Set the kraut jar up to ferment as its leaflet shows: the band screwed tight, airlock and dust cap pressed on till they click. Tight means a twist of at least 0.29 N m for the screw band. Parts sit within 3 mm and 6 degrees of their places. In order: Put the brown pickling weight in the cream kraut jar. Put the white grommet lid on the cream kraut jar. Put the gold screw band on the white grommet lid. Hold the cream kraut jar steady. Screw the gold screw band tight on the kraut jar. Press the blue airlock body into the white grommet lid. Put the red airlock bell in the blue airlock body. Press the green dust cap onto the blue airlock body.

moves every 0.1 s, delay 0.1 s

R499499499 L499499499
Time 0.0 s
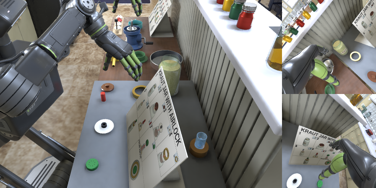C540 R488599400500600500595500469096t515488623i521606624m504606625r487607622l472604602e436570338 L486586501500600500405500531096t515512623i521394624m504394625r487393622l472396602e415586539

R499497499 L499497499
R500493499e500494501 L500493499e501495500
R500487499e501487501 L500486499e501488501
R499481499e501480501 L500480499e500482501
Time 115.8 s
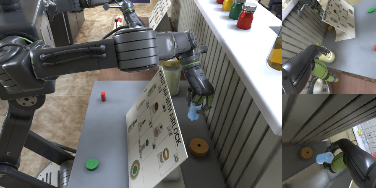C540 R550627389482597484567500426029t516523624i525568626m507566625r490543556l478542551e500555355 L494623495500600501440500580083t515500626i524401626m506402626r490460564l479461559e416592546

R489467520500497500500 L482510483500507500500t500502499i500501499r500500502l500500501
R490467525500497500500 L483511483500507500500i500501499m500504500
R492469528500497500500 L483511484499507500500t500501499i500500499r500500501
R493474530500497500500 L484511484500507500500t500499499i500503499m500503499
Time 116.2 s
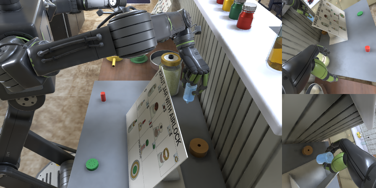C540 R546613399483597483570500428030t515522625i525568626m506567625r490543556l478542551e499548359 L486628488501600501449500586083t515501625i524402626m506405626r490460566l479461559e413593547

R493482531500495501500 L484512483500506500500t500498500i500504500m500502500
R493489532500493500500 L484512482500505500500t500497500i500504500m500503500
R492495532501489500500 L483512482500505501500t500497500i500501500
R492498533501485500500 L482512482500504500500t500491501i500504501m500505500r500500498l500499498
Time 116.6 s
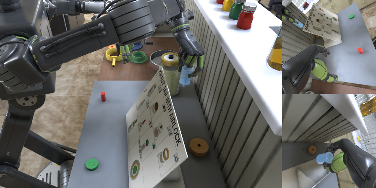C540 R544606413484597482576500435030t515522625i525568626m506567625r490543556l478542551e498545369 L480634482501600501457500590076t515499625i524407625m506408625r490460566l479461560e411595546

R494500534501484500500 L482511482500504500500t500499500i500501500m500502500r500500499l501500500
R494500537501483499500 L481512482500504500500t500493500i500505500m500504500r500500498l500500499
R495499538501483499500 L481512483500504500500t500500499i500502499m500502500r500500501l500500501
R495498539501483500500 L481512483500504500500t500499500i500503500m500503500
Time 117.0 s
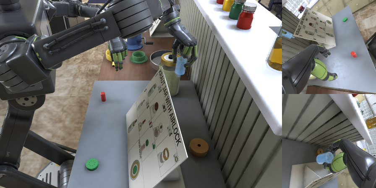C540 R542606428489597479589501455030t515522625i525568626m506567625r490543556l478542551e497545377 L472639474500600500463500593066t515492625i524411626m506412625r490460564l479461559e409598546

R495499538501483500500 L482511483500504500500t500499500i500501500m500502500e499503499
R496500538501483499500i497487496 L483512483500505500500t500493499i500504500m500505499r500500499l500500499
R497500537501483499500t503523494i497486496 L485512484500505500500t500499500i500501500m500501500r500500501l501500500
R496500537501483500500t503521494i498487496 L486512484500504500500t500492500i500506500m500505500r500500498l500500499
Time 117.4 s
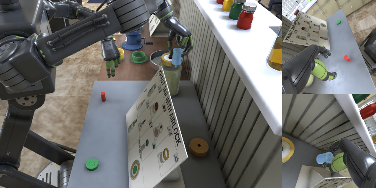C540 R540606446495597477598501479030t515522625i524568626m506566625r490543556l478542551e495546387 L465645468500600501469500595058t515488624i523414625m506416625r490460565l479461559e408600546

R496501536501483499500t503524493i498485495m500491497e499517518 L487513485500504500500t500499500i500501500m500501500r500500501l500500501
R496503534502483499500t503527492i498484495m500490496e502524514 L488514486500504500500t500493500i500503500m500503500r500500499l500500499
R497506533502483499500t503529490i498482494m500488495e502526514 L488516486500503500500t500499500m500501500r500500501l500500501
R497507533502483498500m500489496e500526515 L490517487500502500500t500494499i500504500m500504500r500500499l500500499
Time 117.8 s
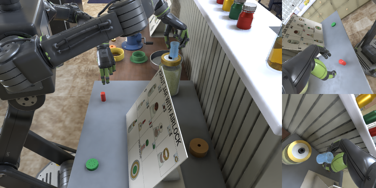C540 R539608462501598478600500504029t516523624i524568626m506566625r490543556l478542551e494552395 L459651462500600501474500597051t515484625i523417625m506419625r490460565l479461559e409604544

R497507530502485498500e499524515 L492517490t500499500i500501500m500501500r500500501l500500501
R498508525502488499500t502529491 L494516493t500494500i500503500m500503500r500500499l500500499
R500504518502491499500t502526493i497484495m500490497e497512510 L496511494t500501500i500501500m500501500r500500501l500500501
R500503512501494499500t502528492i497483495m500489496 L497507495t500496500i500504500m500503500r500500499l501500500
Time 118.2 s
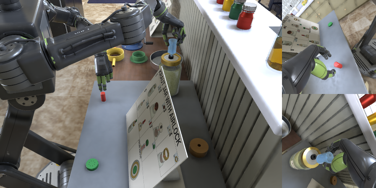C540 R539611474506598481597499525029t515523624i525568626m506566625r490543556l478542551e494561401 L456658459500600501476500597044t515480624i523420626m506422625r490460565l478461559e408608542

R499501505501497499500t502521495i498487496m500492497 L498503497t499504500i500502500m500501500r500500501l501500501
L499500498
Lt500504500
Lt500502500
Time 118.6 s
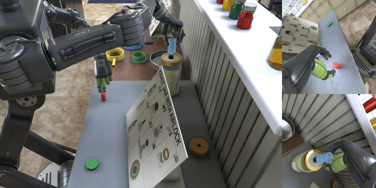C540 R539612477508598482596497529030t515522625i524567626m506566625r490543556l478542551e493563402 L456660458500600500476500597044t515482624i523422626m506423625r490460566l479461560e408609542

hold
R499499499
R499500499
R498502499
R498502499
R499502499
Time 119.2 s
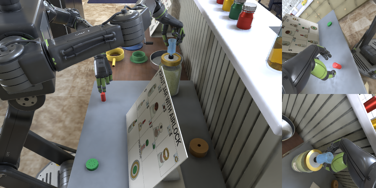C540 R539613477508598482596497529030t515522625i524567626m506566625r490543556l478542551e493563403 L456660458500600500476500597046t515484624i523422626m506423625r490460566l479461560e408609542

hold
R499502498
R499502499
R500502499
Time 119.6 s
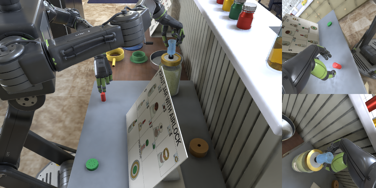C540 R539614477508598482596497529030t515522625i524567626m506566625r490543556l478542551e493564403 L456660458500600500476500597046t515484624i523422626m506423625r490460566l479461560e408609542

R500502499
R499502499
R498502499
R498503499
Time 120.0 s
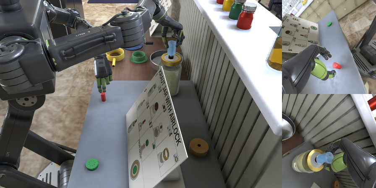C540 R539615478508598482596497529030t515522625i524567626m506566625r490543556l478542551e493565403 L456660458500600500476500597046t515484624i523422626m506423625r490460566l479461560e408609542

R499503499e500508501
R499502499
R499502498t503522494m500493498e500508500
R499502498
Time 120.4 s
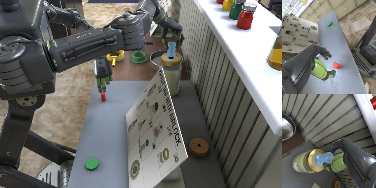C540 R539617478508598482596497529030t515522625i524567626m506566625r490543556l478542551e494567403 L456660458500600500476500597046t515484624i523422626m506423625r490460566l479461560e408609542

R499502499
hold
hold
Rt504525493i497485496m499492497
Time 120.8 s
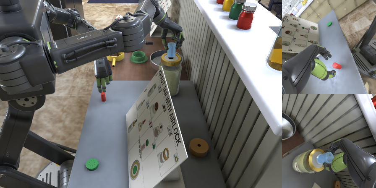C540 R539618478508598482596497529030t515522624i524567626m507566625r490543556l478542551e494568403 L456660458500600500476500597046t515484624i523422626m506423625r490460566l479461560e408610542

Rt504527492i497484495m499490496
R499500498t505534488i497481494m499487495
R499502498t505538485i498478492m500485494
R499504498
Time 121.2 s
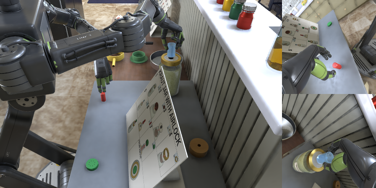C540 R539618478508598482596497529029t516523624i523568626m505566625r490543556l478542551e494568403 L456660458500600500476500597046t515484624i523422626m506423625r490460566l479461560e408610542

R499505499
R498505500i496477492
R498506501
hold
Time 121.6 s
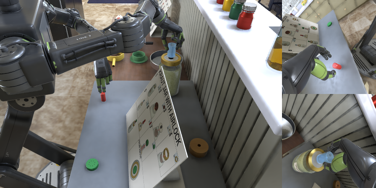C540 R539618477508598482596497528028t516524624i524568626m506566625r490543556l478542551e494569403 L456660458500600500476500597046t515484624i523422626m506423625r490460566l479461560e408610542

R498506500
R498507500
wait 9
R499502500
R498504500
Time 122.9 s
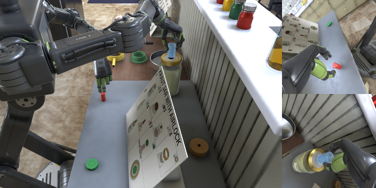C540 R539618477508598482596497528028t515523624i524568626m506566625r490543556l478542551e494569403 L456660458500600501476500597046t515484624i523422626m506423625r490460566l479461560e408610542

R498504500
R498503500
R499502500
R499501500
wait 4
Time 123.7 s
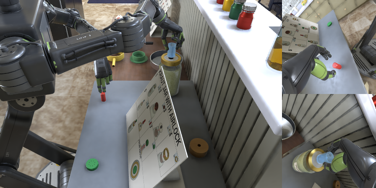C540 R539618477508598482596497528028t515523624i524568626m506566625r490543556l478542551e494569403 L456660458500600500476500597046t515484624i523422626m506423625r490460566l479461560e408610542

hold
R498501499
R498500498
hold
R498499499
R498498499
